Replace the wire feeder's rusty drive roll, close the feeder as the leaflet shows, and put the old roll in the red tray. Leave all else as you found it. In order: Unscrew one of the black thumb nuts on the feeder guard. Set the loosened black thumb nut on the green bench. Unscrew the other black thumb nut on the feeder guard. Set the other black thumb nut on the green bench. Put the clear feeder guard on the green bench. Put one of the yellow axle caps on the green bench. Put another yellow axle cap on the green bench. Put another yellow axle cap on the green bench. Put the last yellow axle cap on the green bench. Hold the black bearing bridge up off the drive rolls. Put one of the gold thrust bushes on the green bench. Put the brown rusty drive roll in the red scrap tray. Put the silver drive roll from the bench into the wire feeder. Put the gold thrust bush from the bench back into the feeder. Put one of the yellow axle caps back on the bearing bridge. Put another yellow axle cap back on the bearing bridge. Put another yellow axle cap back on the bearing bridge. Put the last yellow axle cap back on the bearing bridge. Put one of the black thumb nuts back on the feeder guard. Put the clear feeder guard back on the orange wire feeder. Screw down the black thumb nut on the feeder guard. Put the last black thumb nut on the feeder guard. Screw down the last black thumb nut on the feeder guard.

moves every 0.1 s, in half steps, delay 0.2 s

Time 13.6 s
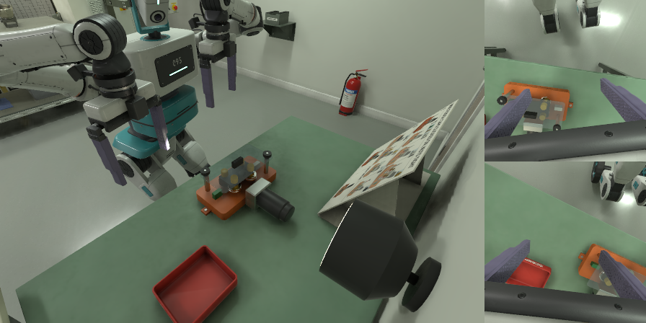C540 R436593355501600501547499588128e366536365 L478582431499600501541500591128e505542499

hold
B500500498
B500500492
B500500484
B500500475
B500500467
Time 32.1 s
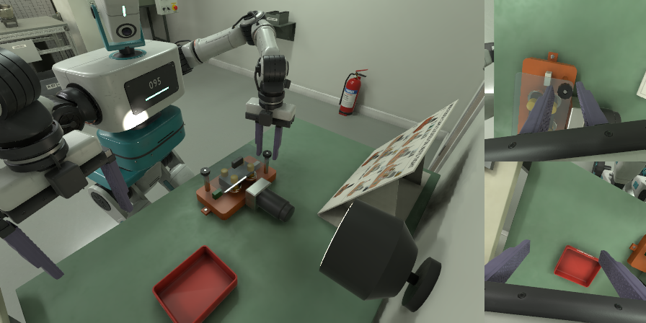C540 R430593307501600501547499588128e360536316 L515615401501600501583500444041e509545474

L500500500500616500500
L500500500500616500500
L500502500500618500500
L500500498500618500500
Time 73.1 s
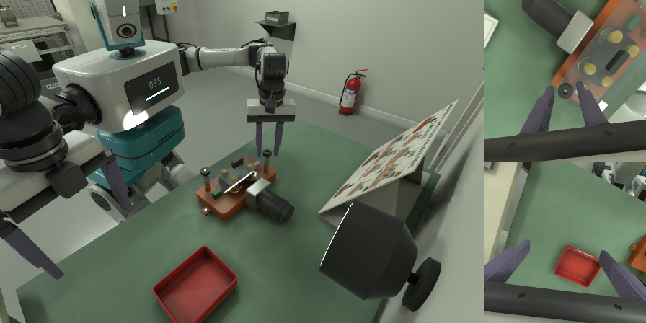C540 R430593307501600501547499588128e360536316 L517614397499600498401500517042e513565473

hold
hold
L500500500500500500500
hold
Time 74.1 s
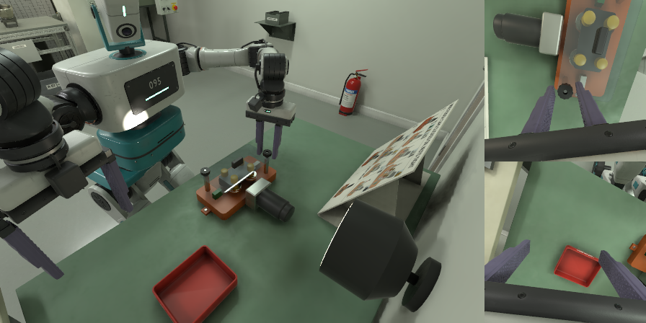C540 R430593307501600501547499588128e360536316 L517614397499600498408500539039e513565473

L500500500500500500497
hold
L500500500500500500497
hold
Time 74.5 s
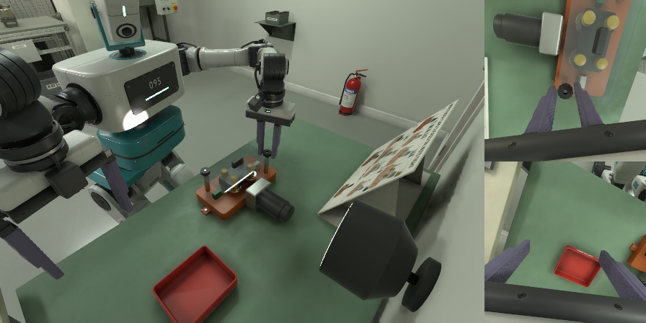C540 R430593307501600501547499588128e360536316 L517614397499600498408500539033e513565473

L500500500500500500497
hold
L500500500500500500497
hold
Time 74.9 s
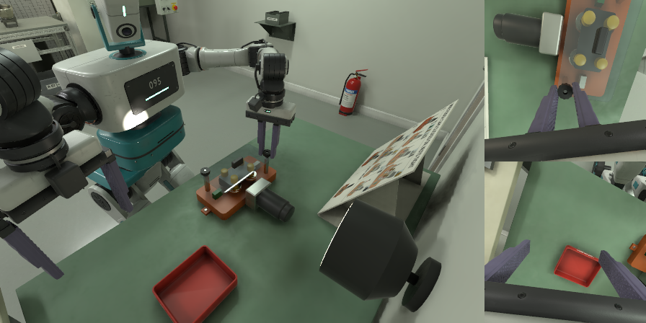C540 R430593307501600501547499588128e360536316 L517614397499600498408500539027e513565473

hold
L500500500500500500497
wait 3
L500500500500482500500
L500500500500440500500
L500500500500404500500
L500500500500392500500
L500500500500392500500
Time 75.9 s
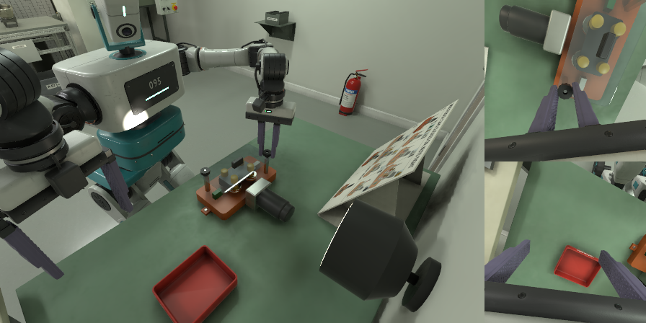C540 R430593307501600501547499588128e360536316 L517614397500600498400500509026e513565473

L500500500500392500500
L500500500500390500500
L500500500500390500500
L500500500500392500500
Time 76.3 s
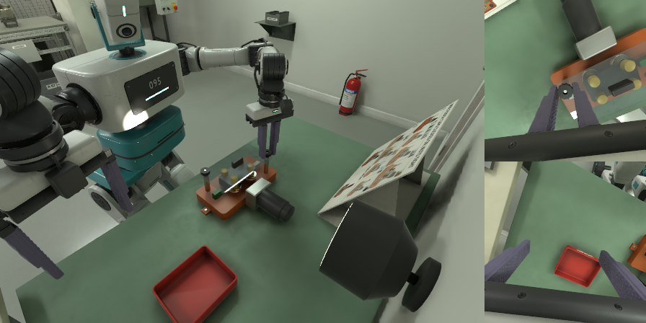C540 R430593307501600501547499588128e360536316 L518614399501600498426500432026e513564473

L500500500500392500500
L500500500500392500500
L500500500500392500500
L500500500500390500500
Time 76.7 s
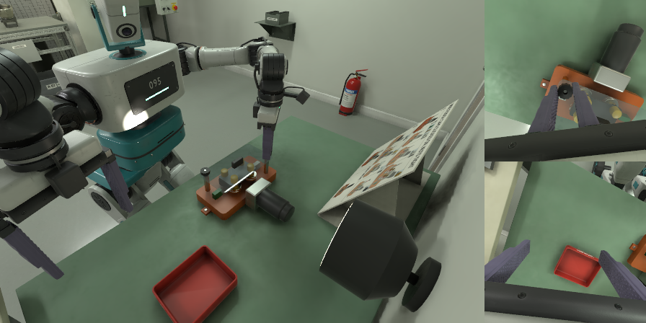C540 R430593307501600501547499588128e360536316 L517614401502600500501500400026e513563473

L500500500498390500500
L500500500498392500500
L500500500500410500500
L500500500500452500500
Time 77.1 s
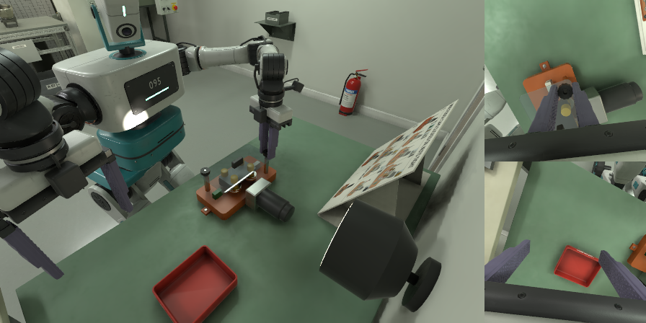C540 R430593307501600501547499588128e360536316 L515614401502600501575499434027e513562473

L500500500500486500500
hold
hold
L500498500500500500500
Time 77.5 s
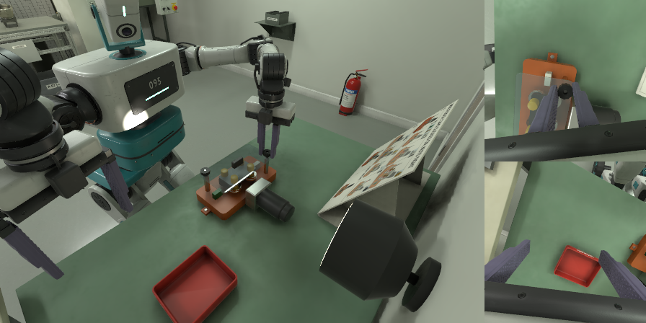C540 R430593307501600501547499588128e360536316 L515614401501600502592499461026e513562473

L500496500
hold
hold
L500500500500500500515
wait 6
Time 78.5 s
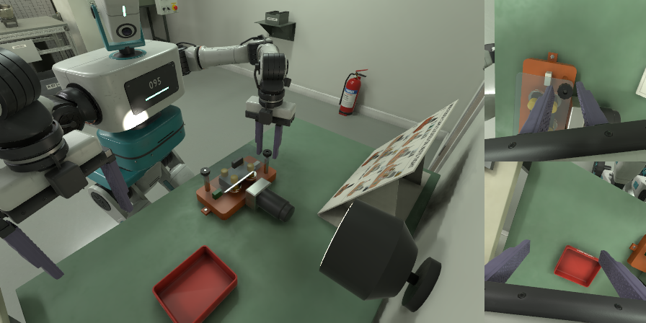C540 R430593307501600501547499588128e360536316 L515614401501600501592499461041e513562473

hold
L500500500500526500500
L500500500500574500500
L500500500500606500500
L500500500500616500500
L500500500500616500500
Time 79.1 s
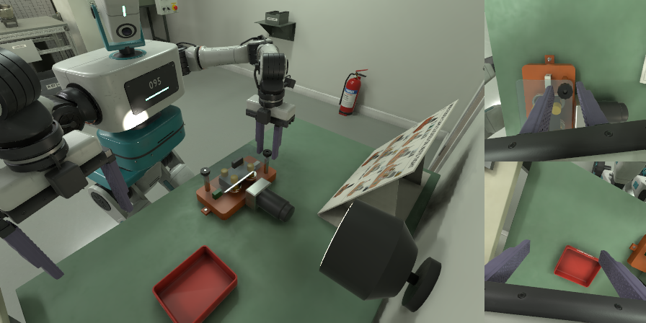C540 R430593307501600501547499588128e360536316 L515614401502600501572499430041e513562473

L500500500500616500500
L500500500500616500500
L500500500500616498500
L500500498500618498500
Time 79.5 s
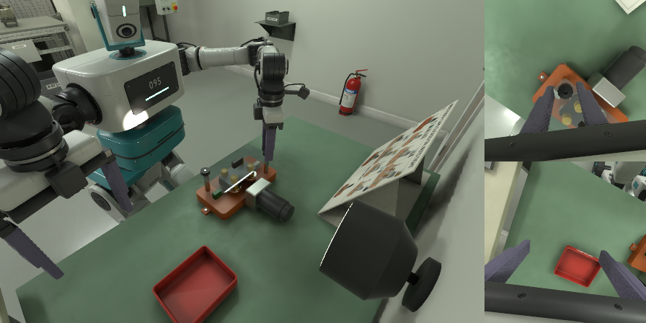C540 R430593307501600501547499588128e360536316 L517614401502600499490500400041e513564473

L500500500500618500500
L500500500500616500500
L500500500500616500500
L500500500500616500500
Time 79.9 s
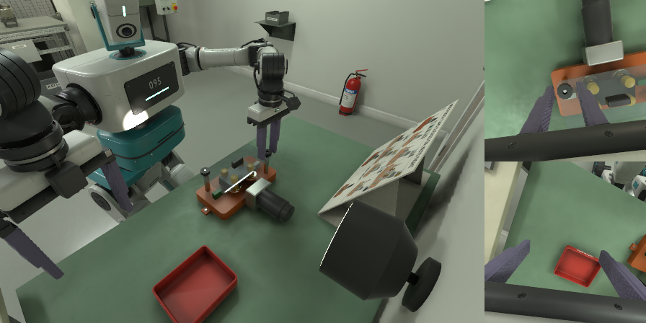C540 R430593307501600501547499588128e360536316 L518614399501600498416500446041e513565473

L500500500500616500500
L500500500500590500500
L500500500500542500500
hold
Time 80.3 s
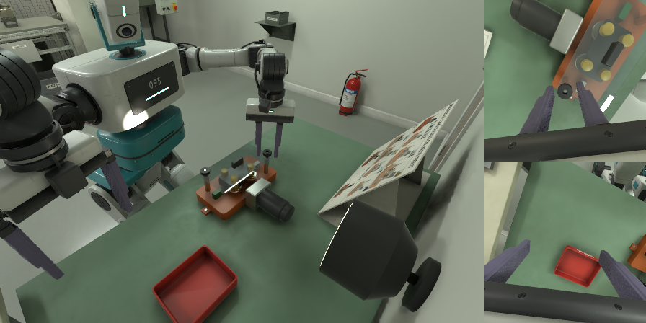C540 R430593307501600501547499588128e360536316 L517614397499600498404500529041e514566473

hold
L500500498
hold
hold
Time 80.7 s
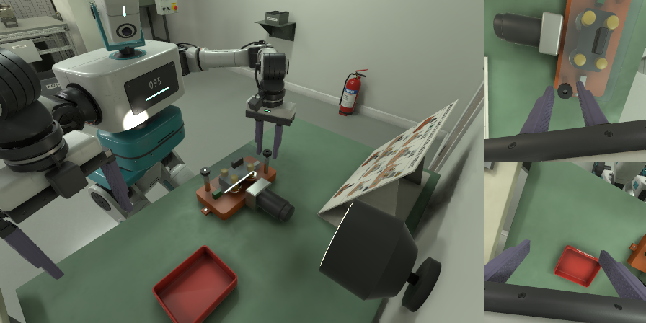C540 R430593307501600501547499588128e360536316 L517614397499600498408500539041e513566473

hold
L500500500500500500497
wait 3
L500500500500500500497
hold
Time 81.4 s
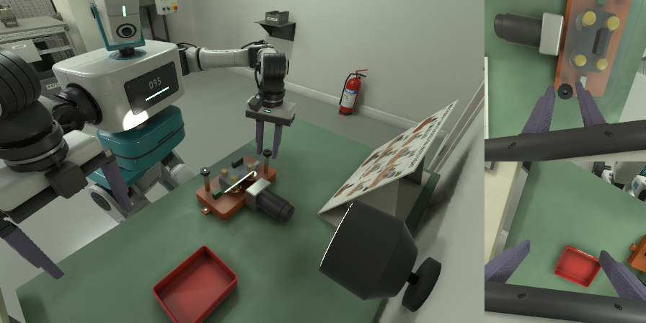C540 R430593307501600501547499588128e360536316 L517614397499600498408500539038e513566473

L500500500500500500497
hold
L500500500500500500497
hold
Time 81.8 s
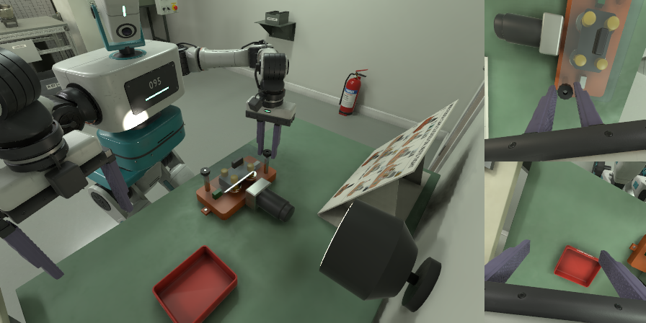C540 R430593307501600501547499588128e360536316 L517614397499600498408500539032e513566473

L500500500500500500497
hold
L500500500500500500497
hold
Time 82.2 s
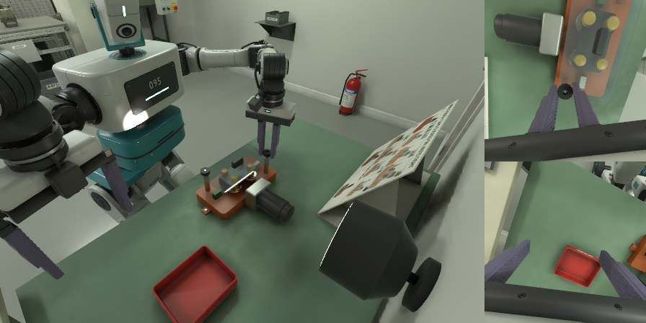C540 R430593307501600501547499588128e360536316 L517614397499600498408500539026e513566473

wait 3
L500500500500500500497
hold
hold
L500500500500476500500
L500500500500430500500
L500500500500400500500
L500500500500392500500
L500500500500392500500
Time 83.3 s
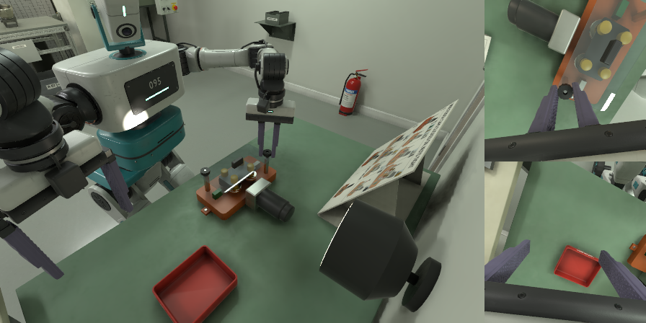C540 R430593307501600501547499588128e360536316 L518614397500600498400500494026e513565473

L500500502500392500500
L500500502500392500500
L500500500500390500500
L500500500500390500500
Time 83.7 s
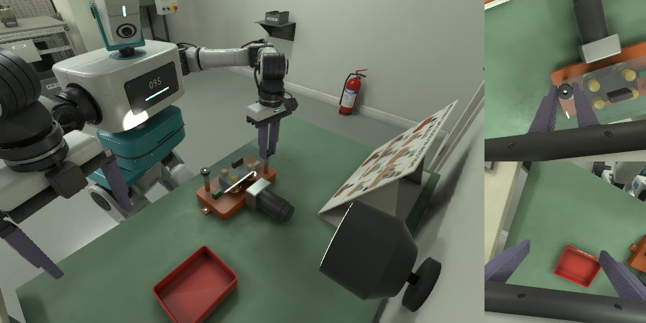C540 R430593307501600501547499588128e360536316 L518614399502600498437500422026e513564473

L500500502500392500500
L500500502500392500500
L500500500500392500500
L500500500500392500500
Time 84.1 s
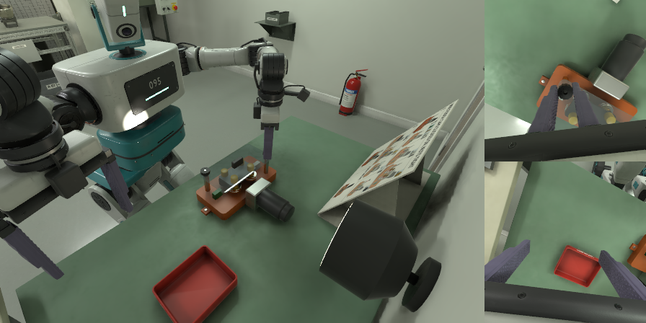C540 R430593307501600501547499588128e360536316 L517614401502600500516499401026e513564473

L500498500500390500500
L500498500500390500500
L500500500500416500500
L500500500500462500500
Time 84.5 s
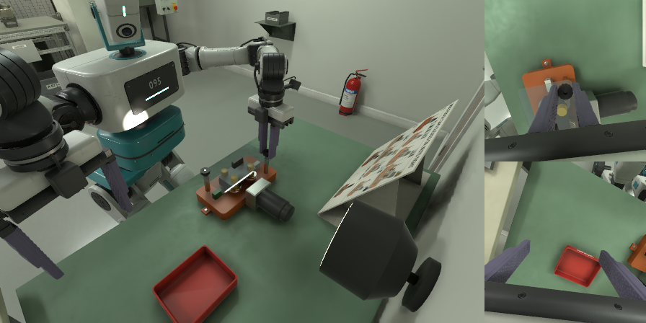C540 R430593307501600501547499588128e360536316 L515614401502600502584499446026e513563473

hold
hold
L500498500500500500500
L500496500
hold
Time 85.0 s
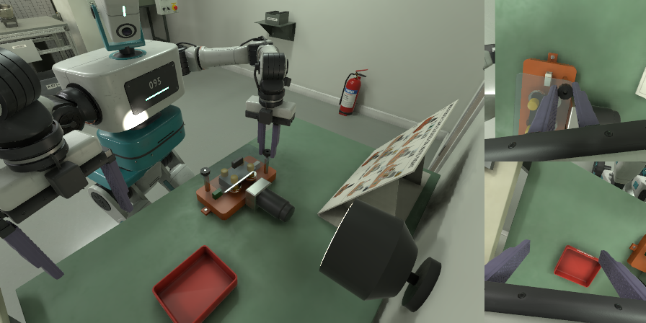C540 R430593307501600501547499588128e360536316 L515614401502600502592499461026e513562473

hold
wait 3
L500498500
hold
hold
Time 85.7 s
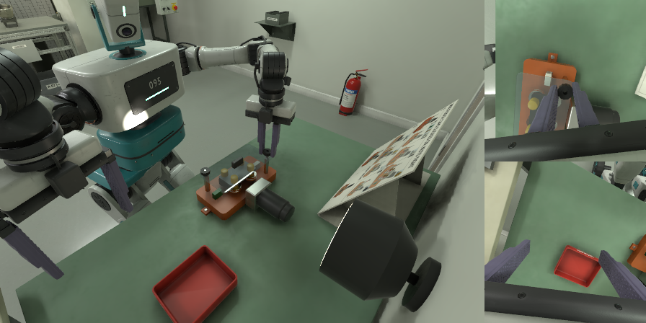C540 R430593307501600501547499588128e360536316 L515613401502600502592499461026e513562473

L500498500
hold
hold
hold
hold
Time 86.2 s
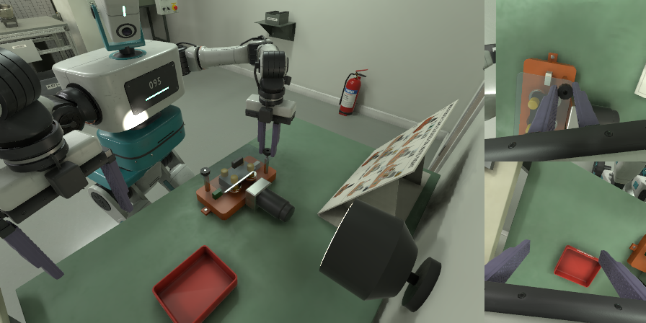C540 R430593307501600501547499588128e360536316 L515613401502600502592499461026e513562473

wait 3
L500498500
L500494500500500500490
L500488500500500500490
L502478502500500500490
L504464501e494466499
L514462499500504500500e492460500
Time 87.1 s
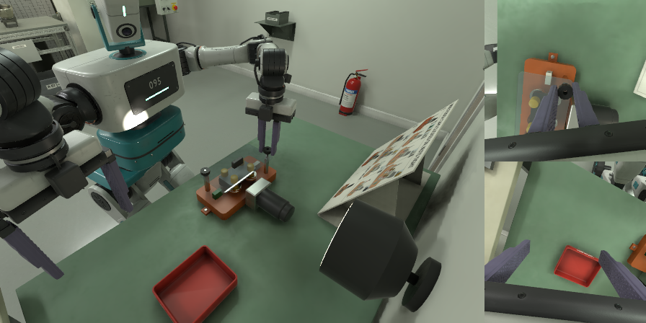C540 R430593307501600501547499588128e360536316 L515610401501600502592499461026e513561473

L529474500500514500500
L547490503500522500500
L562502502500526500500
L568510503500530500500
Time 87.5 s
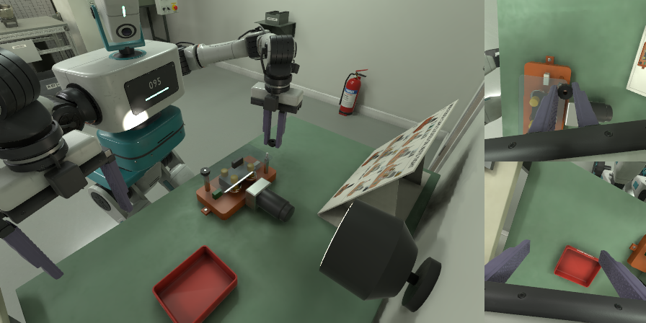C540 R430593307501600501547499588128e360536316 L522604402501600502588500452026e512555472

L566518505500530500500
L558532507498526498500
L544556506498518498500
L527574505500508498500
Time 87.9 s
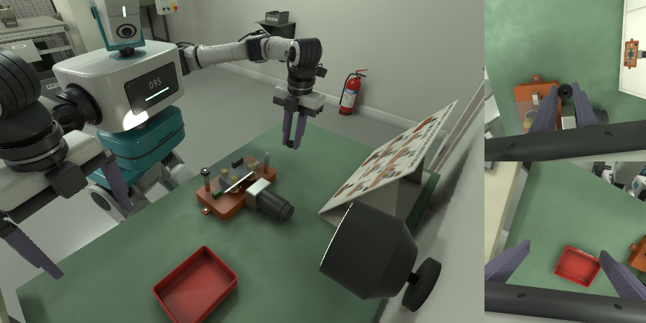C540 R430593307501600501547499588128e360536316 L536608403501600501576500434026e512558470

L511586502
L502584500
L498574500500500500500
L498560500
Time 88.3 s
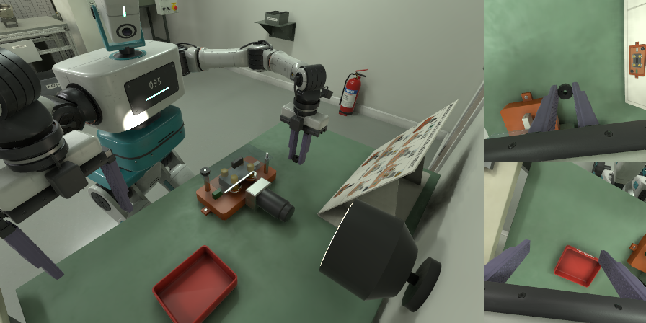C540 R430593307501600501547499588128e360536316 L540626404501600501573500432026e513567471

L498544498
L500530500
L500518500
L500508500
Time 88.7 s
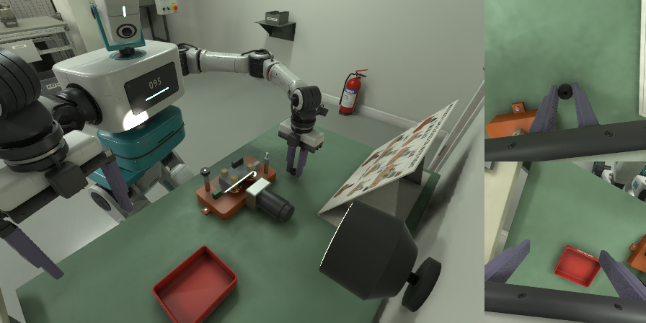C540 R430593307501600501547499588128e360536316 L539637404501600501573500432026e514572472

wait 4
L500500500
L500502500
hold
L500502502
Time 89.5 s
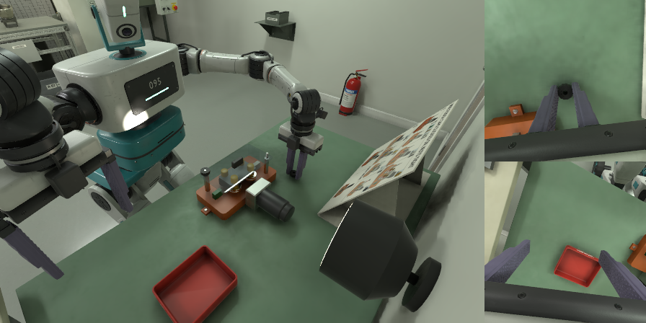C540 R430593307501600501547499588128e360536316 L539638404501600501573500432026e514573472

L500502500
L500502500
L500502500
L500502500
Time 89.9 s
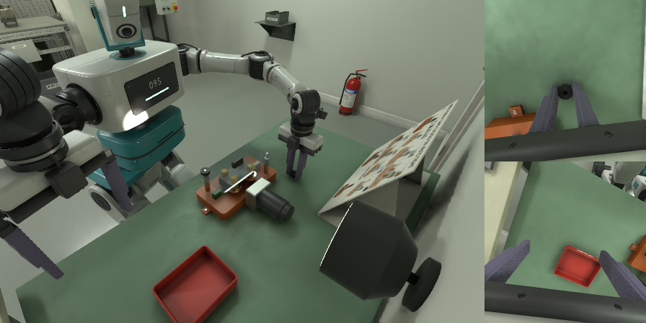C540 R430593307501600501547499588128e360536316 L539638404501600501573500432026e514573472

L500504500
hold
hold
hold
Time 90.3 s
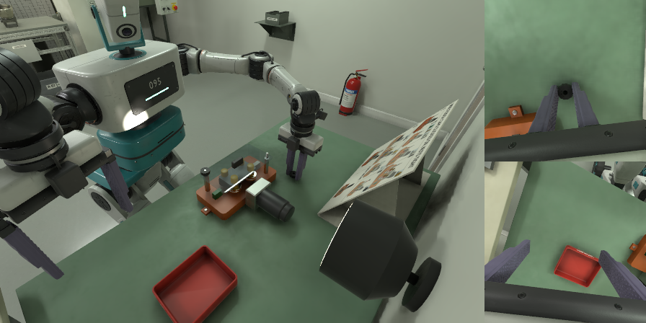C540 R430593307501600501547499588128e360536316 L539639404501600501573500432026e514573472

L500502500
hold
L500504500
hold
L500500500
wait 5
L500500500500500500514
hold
hold
hold
hold
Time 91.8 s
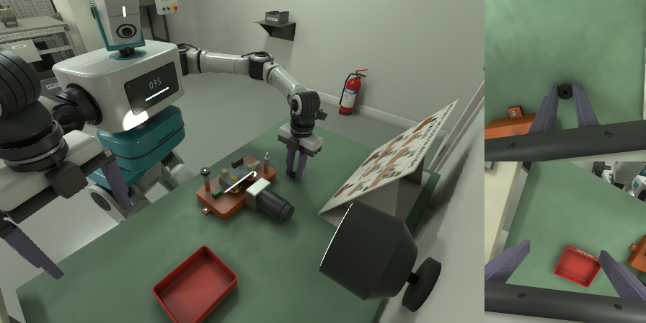C540 R430593307501600501547499588128e360536316 L539639404501600501573500432040e514573472

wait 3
L500498500
L500492500
L500484500
L502472500
L502462500
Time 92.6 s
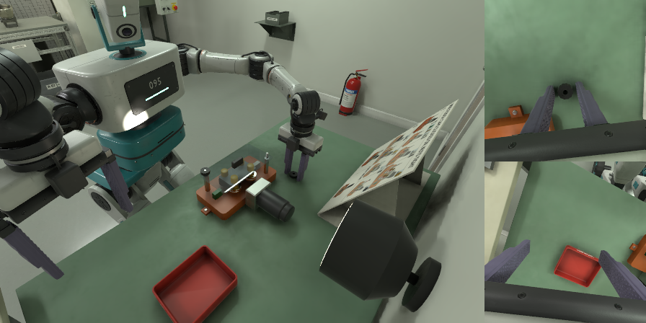C540 R430593307501600501547499588128e360536316 L539638404501600501573500432040e514573472

L500452500
L500442500
L500432500
L500428500
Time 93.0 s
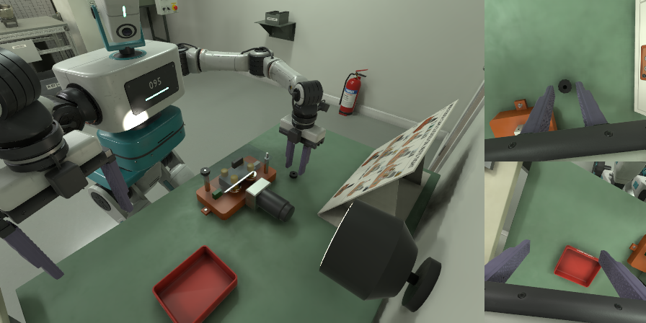C540 R430593307501600501547499588128e360536316 L540629404501600501573500432040e513567471

L500436500
L498446500
L498458500
L498470500
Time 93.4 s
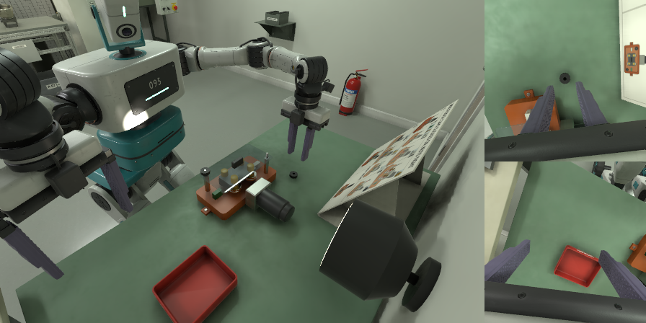C540 R430593307501600501547499588128e360536316 L540614404501600501573500432040e512561470

L500482500
L500490500
hold
hold
